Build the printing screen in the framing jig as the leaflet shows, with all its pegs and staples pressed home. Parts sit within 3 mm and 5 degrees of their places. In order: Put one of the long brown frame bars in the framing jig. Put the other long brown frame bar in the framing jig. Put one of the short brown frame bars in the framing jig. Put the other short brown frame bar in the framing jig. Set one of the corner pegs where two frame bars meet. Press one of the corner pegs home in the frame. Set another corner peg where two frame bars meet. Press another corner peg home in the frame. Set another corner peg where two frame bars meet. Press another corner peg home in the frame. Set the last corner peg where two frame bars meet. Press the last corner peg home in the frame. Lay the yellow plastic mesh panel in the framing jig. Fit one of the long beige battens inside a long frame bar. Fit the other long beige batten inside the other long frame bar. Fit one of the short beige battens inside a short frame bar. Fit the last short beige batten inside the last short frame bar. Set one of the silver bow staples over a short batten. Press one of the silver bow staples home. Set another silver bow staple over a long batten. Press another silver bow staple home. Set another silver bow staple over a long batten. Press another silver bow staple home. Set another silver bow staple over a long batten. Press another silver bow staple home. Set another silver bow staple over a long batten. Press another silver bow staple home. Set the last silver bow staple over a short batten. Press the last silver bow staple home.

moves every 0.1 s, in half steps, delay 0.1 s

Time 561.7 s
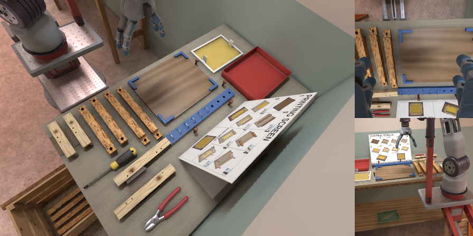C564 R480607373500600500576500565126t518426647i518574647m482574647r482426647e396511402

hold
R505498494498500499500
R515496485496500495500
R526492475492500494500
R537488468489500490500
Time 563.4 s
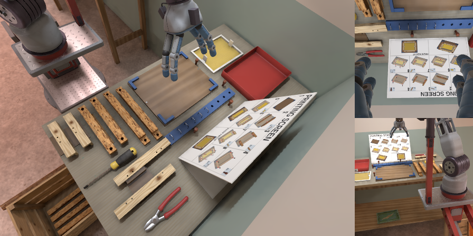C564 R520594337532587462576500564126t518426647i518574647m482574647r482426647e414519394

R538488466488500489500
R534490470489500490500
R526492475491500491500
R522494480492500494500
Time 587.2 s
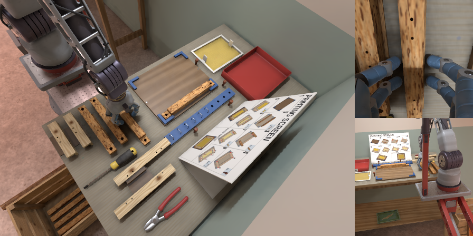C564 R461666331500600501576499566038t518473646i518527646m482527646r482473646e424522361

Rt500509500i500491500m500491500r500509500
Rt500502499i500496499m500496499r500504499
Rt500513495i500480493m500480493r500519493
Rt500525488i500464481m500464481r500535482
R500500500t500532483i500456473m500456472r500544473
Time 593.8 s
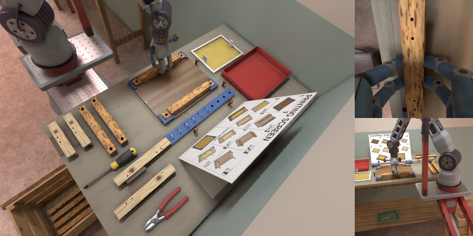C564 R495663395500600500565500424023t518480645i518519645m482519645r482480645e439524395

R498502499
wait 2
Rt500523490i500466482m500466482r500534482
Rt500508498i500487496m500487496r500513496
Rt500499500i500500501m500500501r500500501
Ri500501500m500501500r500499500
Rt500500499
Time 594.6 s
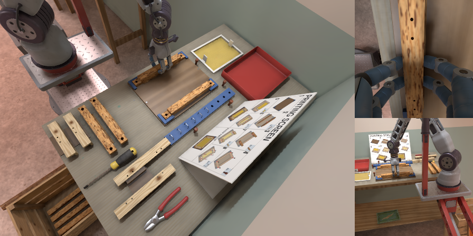C564 R495663394500600500565500424028t518478645i518521646m482521646r482478646e439524395

Rt500500499i500500499m500500499r500500499
Rt500498500i500502500m500502500r500498500
Rt500498500i500502500m500502500r500498500
hold
Ri500502500m500503500r500498500
Rt500499501i500503501r500498501
Rt500498502i500503501m500503501r500498501
Rt500498501r500498501
hold
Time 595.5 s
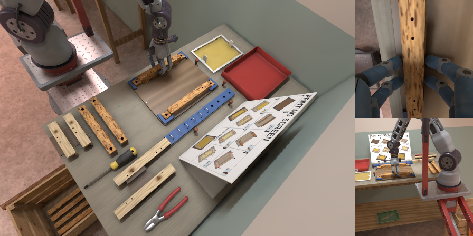C564 R495663394500600500565500424037t518473646i518527647m482527647r482473647e439524395

Rt500499500i500501500m500501500
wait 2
R500484500m500499500
R500466500i500499500
R498446499
R496438495500498500500
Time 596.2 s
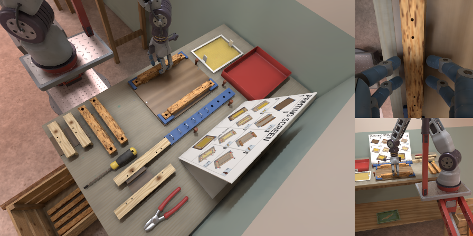C564 R495659394500600500565500424038t518473646i518527647m482527646r482473647e435521395

R486444479500488500500
R473460461500476500500
R465480450500468500500
R464494447500464500500
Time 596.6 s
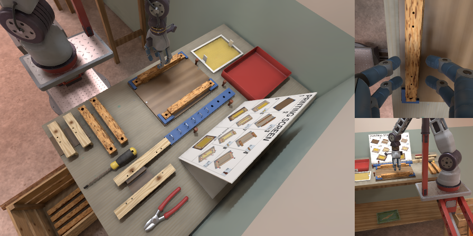C564 R491648389501600501573500432037t518473646i518526647m482526646r482473647e425516392

R464502447499464502500
R462502448499466502500
R460500447500466500500
R460498447500466500500
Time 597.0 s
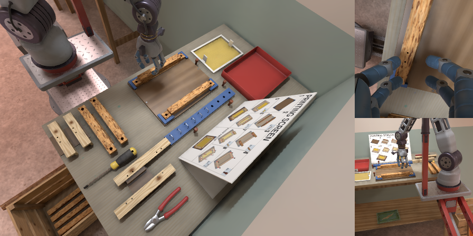C564 R483648378500600501588500453037t518473646i518526647m482526646r482473647e420514388

R462500448498464499500
R463500446498464499500
R462500448499466502500
R463498449499466502500
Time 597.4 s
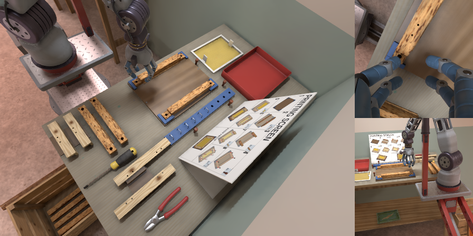C564 R475648367501600501597499477037t518473646i518526647m482526646r482473647e416513384

R463498449499464502500
R463498449500464500500
R464500447500466500500t500501500
R464502447498466499500
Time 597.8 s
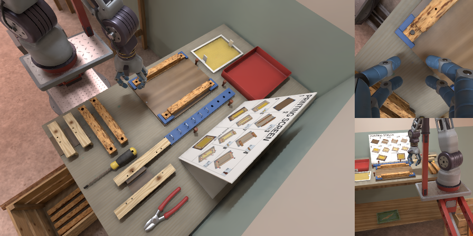C564 R467648356500600501600500502037t518473646i518526647m482526646r482473647e412512380

R463502449497466501500
R463500449499464502500
R463500446500464500500
R463500446500466500500
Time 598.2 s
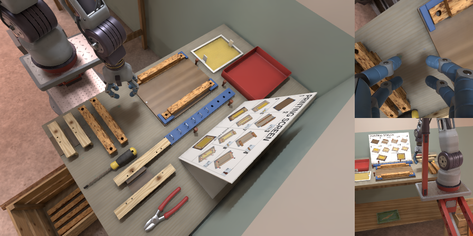C564 R459648345500600501596500528036t518474646i518526647m482526646r482473647e409512376

R463502449497468501500
R465504450497468501500
R463514454500470500500
R466524457500474500500
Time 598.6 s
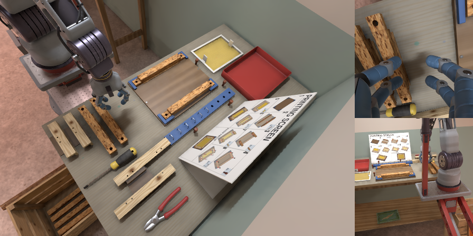C564 R452649334500600501587499550036t518474646i518526647m482526646r482473647e407512372

R472530463499480502500
R480530469497486501500
R485526476498490499500
R488520485500492500500
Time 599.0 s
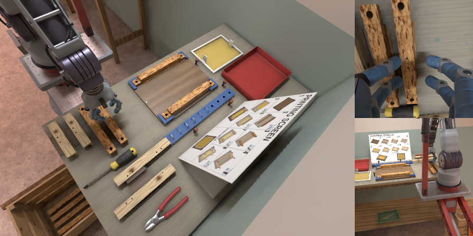C564 R446655327500600500579500561036t518474646i518526647m482526646r482473647e409515365

R493512492
hold
hold
hold
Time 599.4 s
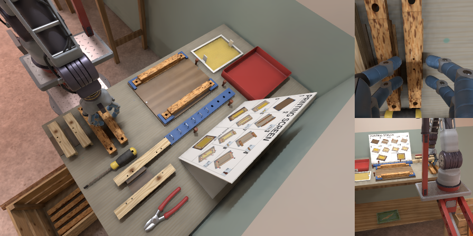C564 R445657325500600501578500563036t518474646i518526647m482526646r482473647e410515364

R500510500
R501524503
R501532503
R501532503
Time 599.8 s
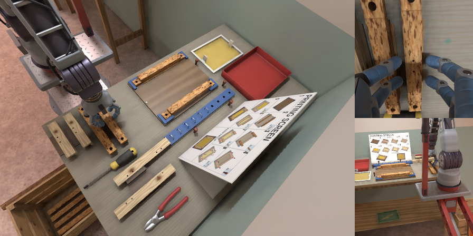C564 R445661326500600501578500563036t518474646i518526647m482526646r482473647e412517361

R500528500
R500524500500498500500
R500512500
hold
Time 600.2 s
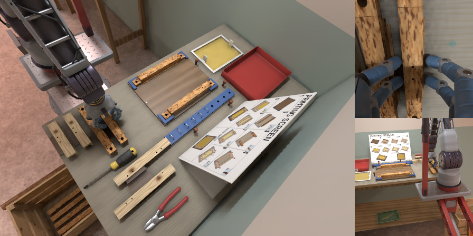C564 R445665326500600501577500564036t518474646i518526647m482526646r482475646e415519358

R500502500
hold
Rt500501500i500498500m500498500r500501500
Rt500505500i500495500m500495500r500504500
hold
R500502500t500505500i500495500m500495500r500499500
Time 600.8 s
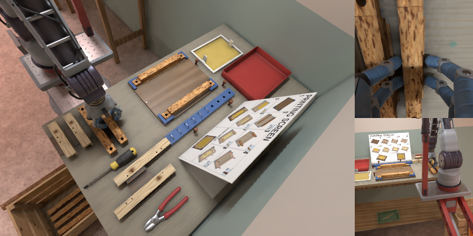C564 R445666326500600500577500564030t518477646i518523647m482523646r482477646e415519358

Rt500499500i500495500m500495500
Rt500501500i500499500m500499500r500501500
Rt500515495i500481493m500481493r500521493
R500502500t500528487i500465481m500465481r500538481
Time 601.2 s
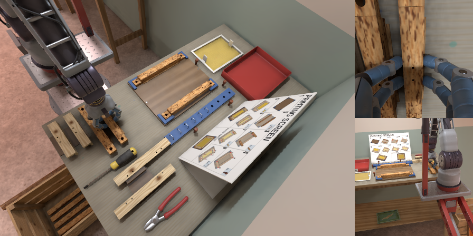C564 R445666326500600501577500564025t518479647i518520647m482520646r482478646e416519358

Rt500535480i500454469m500455470r500547470
Rt500533481i500455470r500545472
hold
Rt500532482
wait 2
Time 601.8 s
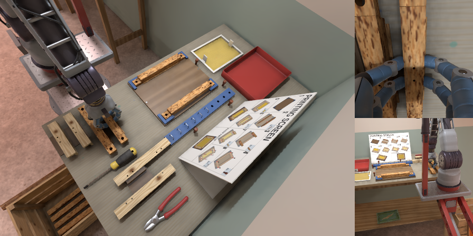C564 R445666326500600501577500564023t518481645i518520646m482519646r482481645e416520358

R500484500
R501466498
R503450499
R504442502
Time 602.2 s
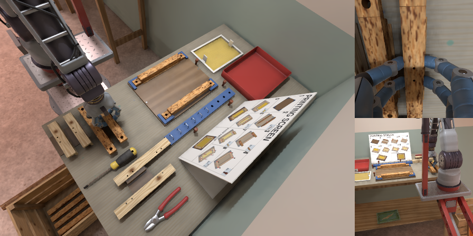C564 R446660325500600501577500564023t518481645i518520646m482519646r482481645e412517362

R519442512
R535452523
R551472536
R560488541
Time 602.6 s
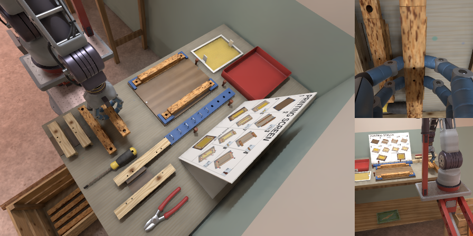C564 R452650330500600500577500564023t518481645i518520646m482519646r482481645e409513370

R565498543500498500500
R566498542
R565496543
R563498544
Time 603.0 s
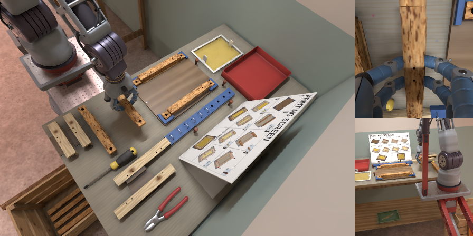C564 R466650339499600500576500564023t518481645i518520646m482519646r482481645e415515373

R563498544501498498500
R562498541
R559498538
R554500535
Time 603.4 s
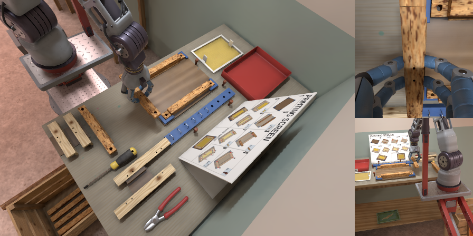C564 R479649348500600500576500565023t518481645i518520646m482519646r482481645e422517376

R543508529
R534518522
R519524512
R507522504
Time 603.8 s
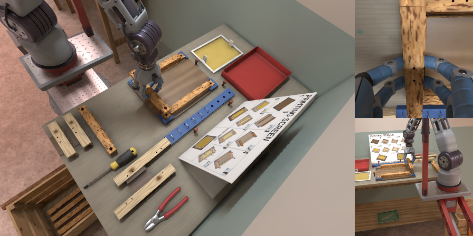C564 R486653353500600500576500565023t518481645i518520646m482519646r482481645e428519376

R500514500
hold
hold
R500506500500498500500
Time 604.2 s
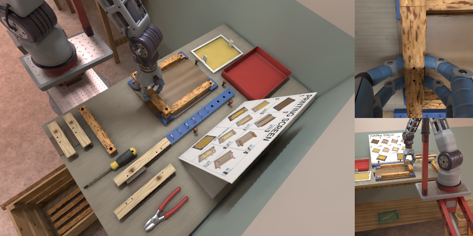C564 R486655353500600500576500565023t518481645i518520646m482519646r482481645e429520376

R500512500
R500514500
R500512500
R501512498
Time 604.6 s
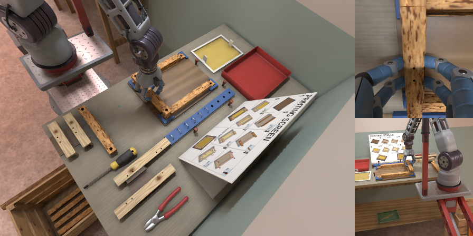C564 R486657353500600500575500566023t518481645i518520646m482519646r482481645e431521375

R501508498
R500504500
hold
hold
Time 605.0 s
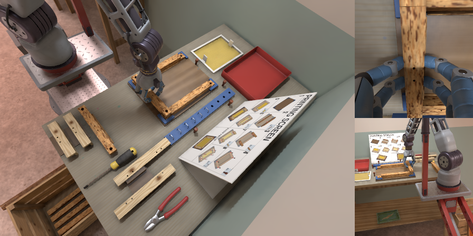C564 R486659353500600500575500566023t518481645i518520646m482519646r482481645e432522375

hold
R498502499
R496506498
R496508498
R498508499
R500508500
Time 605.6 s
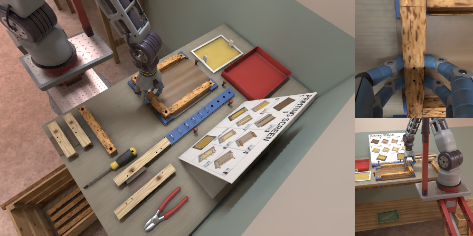C564 R486660352500600500575500566023t518481645i518520646m482519646r482481645e433522374

R500506500
hold
Rt500531483i500454470r500543474
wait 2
R502504501
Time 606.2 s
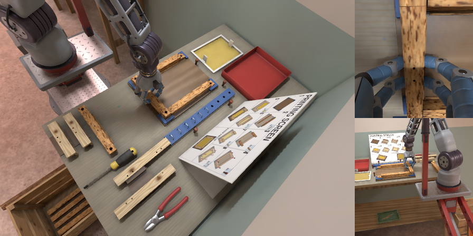C564 R486661352500600500575500566023t518481645i518520646m482519646r482481645e433522374

R502504501500502500500
R502506501
R502508501
R502510501
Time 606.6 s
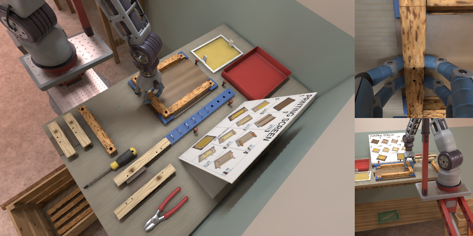C564 R486661352500600500576500565023t518481645i518520646m482520646r482481645e433523374

R502512501
hold
hold
hold
R500508500
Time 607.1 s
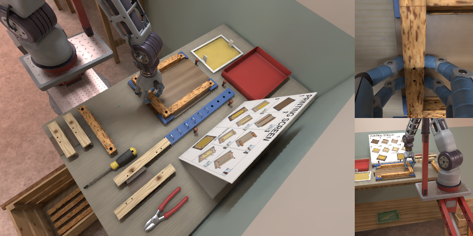C564 R486661352499600500576501565023t518481645i518520646m482520646r482481645e434523374

R500504500
R502500501
R501498503
hold
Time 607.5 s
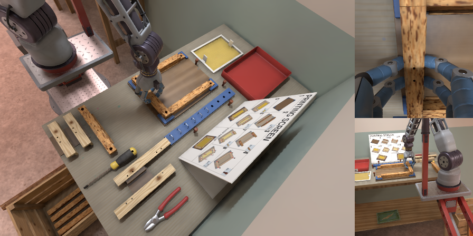C564 R486661353500600500576500565023t518481645i518520646m482520646r482481645e433523374

hold
hold
R500502500
R500506500
R500506500
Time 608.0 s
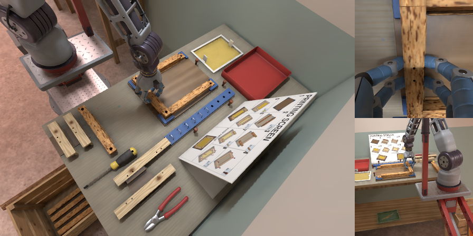C564 R486661353500600500576500565023t518481645i518520646m482520646r482481645e434523374

R501504498
R503504499
R502506501
hold
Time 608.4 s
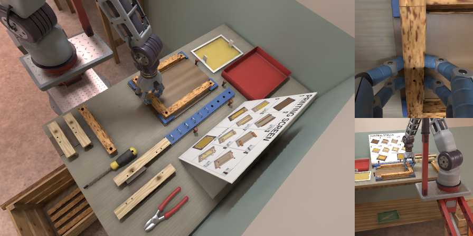C564 R486663353500600500576500565023t518481645i518520646m482520646r482481645e435523374

R500504500
hold
Rt500531484i500454469m500455470
hold
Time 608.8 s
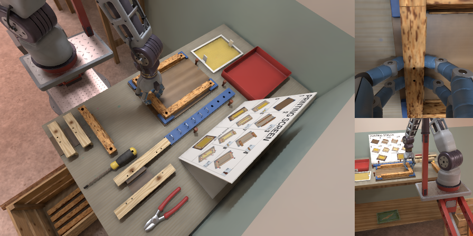C564 R486663353500600500576500565023t518481645i518520646m482520646r482481645e435524373

hold
Rt500517493i500473488m500474488r500524490
R500502500t500500499i500499500m500499500r500501500
Rt500499500i500501500m500501500r500501500
Rr500501500
Rt500501500r500501500
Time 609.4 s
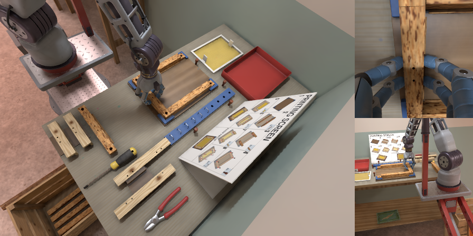C564 R486663353500600500576500565028t518478646i518522646m482522646r482478646e435524373

Rt500500499i500500499m500500499r500500499
Rt500497500i500503500m500503500r500497500
Rr500497499
Rt500498500
Rt500499500i500502500m500502500r500499500
Rt500499500i500502500m500502500r500498501
Rt500498501
hold
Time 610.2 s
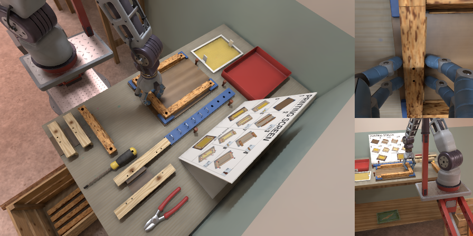C564 R486663353500600500576500565037t518473646i518526646m482526646r482474646e435524373

Rr500499501
hold
Rm500501500
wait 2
R500484500
R498466499
R490452493
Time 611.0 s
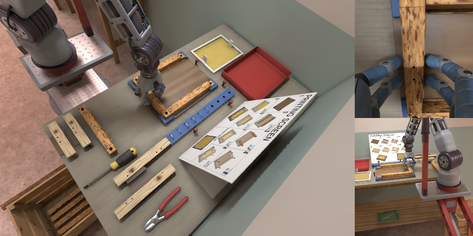C564 R486660353500600500576500565037t518473646i518526646m482527646r482473647e433522374

R479452484
R458466469
R440486455
R429498447
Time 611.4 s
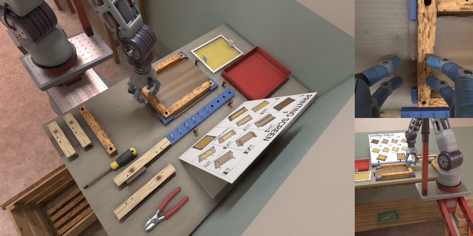C564 R478653346500600500576499565037t518473646i518526646m482527646r482473647e424518374

R425498445
R423498444
R423498444
R423500444
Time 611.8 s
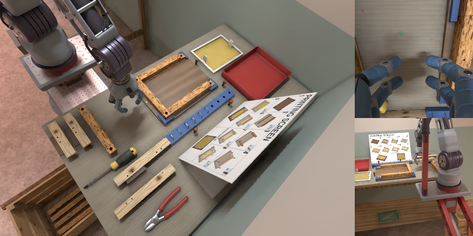C564 R462653335501600501576499565037t518473646i518526646m482527646r482473647e415515370

R426500443
R428500444
R430502448499502502500
R437502453
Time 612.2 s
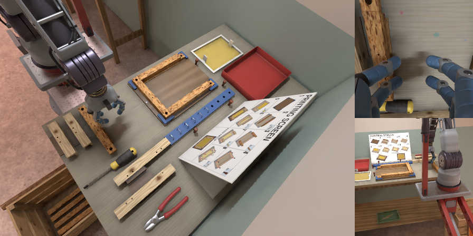C564 R447653323500600501576499565037t518473646i518526646m482527646r482473647e408515365

R446500460
R456508468
R467518476
R482524486
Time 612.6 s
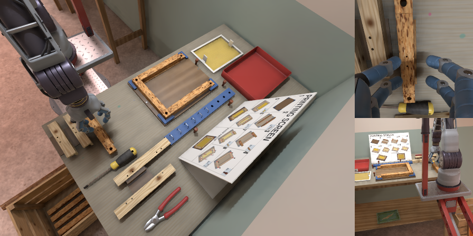C564 R437655316500600501576499565037t518473646i518526646m482527646r482473647e405515361

R494524495
R498516499
hold
hold
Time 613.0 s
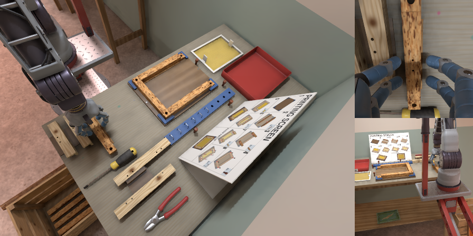C564 R436658315500600500576500565037t518473646i518526646m482527646r482473647e406516358

hold
R501512498
R502522496
R502530496
R501528498
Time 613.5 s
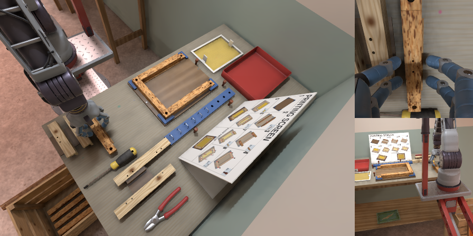C564 R436661315500600500576500564037t518473646i518526646m482527646r482473647e409518355

R501526498
R498522499
hold
R499504502
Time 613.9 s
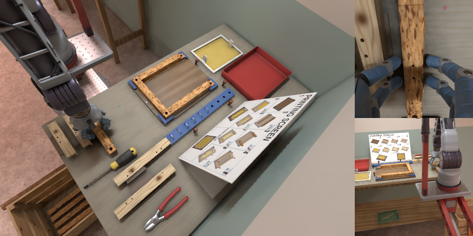C564 R436666314500600500576500565037t518473646i518526646m482527646r482473647e411520352

hold
R500502500
Rt500501500i500499500m500499500r500502499
Rt500505500i500496500m500496500r500505500
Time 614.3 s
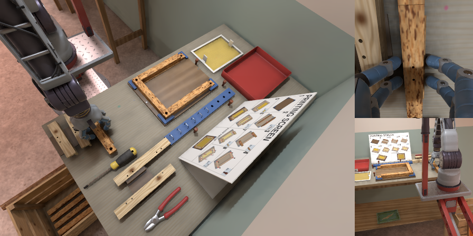C564 R436666315500600500576500564037t518473646i518526646m482527646r482473647e411520352

Ri500492500m500492500
Rt500504500i500496500m500494500r500504500
Rt500504500i500496500r500505500
Rt501500500i500499500m500500501r500501500
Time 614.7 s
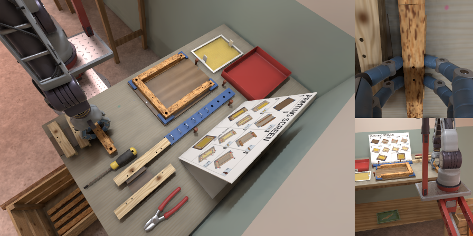C564 R436666315500600500576500564027t518478647i518522647m482522647r482478647e411520352

Rt500513495i500481493m500481493r500519493
Rt500526488i500464481m500463481r500536481
Rt500534481i500454470m500454469r500546470
Rm500455471
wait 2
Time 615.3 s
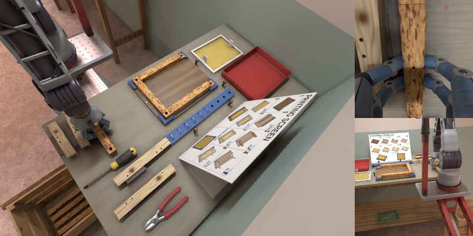C564 R436666315500600500576500564023t519481645i518520645m482519645r482480645e411520352

Rt500517493i500474489m500475489r500525489
Rt500499500i500499500m500499500r500501500
Ri500500501m500500501r500499500
Ri500501500m500500499
Rt500500499m500500499
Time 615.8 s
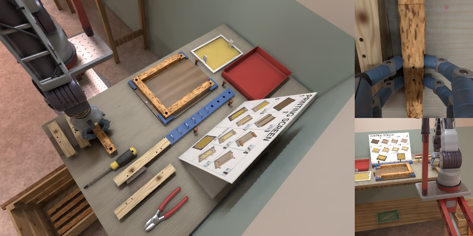C564 R436666315500600500576500564027t519478646i518522647m482522646r482478646e411520352

Ri500500499m500500499r500500499
Rt500498500i500502500m500502500r500498500
Rt500498500i500502499m500502500r500498500
hold
Ri500502500m500502500r500498500
